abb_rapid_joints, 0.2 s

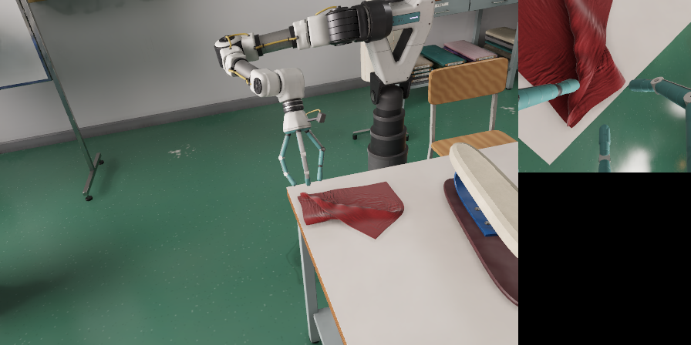R joints 115 107 -113 122 -107 61 -94, 449 -452 95, 49 0 -87, 34 -92 19, 72, tips 0 -44 200, 37 21 200, -36 21 200. Torso joints 282. Base. Camera 1451 -665 787, -84 7 -53, 16 98 -13
MoveAbsJ [114.8,106.9,-113.0,122.2,-106.6,61.0,-93.8], vmax, fine, tool0;
g_MoveTo 72.3;
Set_thumb [0.0,-43.5,199.8];
Set_index [36.6,21.0,199.9];
Set_middle [-36.4,20.9,199.6];
Set_torso [282.3];
Set_base [0.0,0.0,0.0];

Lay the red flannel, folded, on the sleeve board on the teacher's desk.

MoveAbsJ [115.9,95.5,-109.9,116.2,-100.1,71.8,-82.9], vmax, fine, tool0;
g_MoveTo 72.7;
Set_thumb [0.0,-42.7,199.8];
Set_index [36.0,21.4,199.9];
Set_middle [-37.1,21.3,199.6];
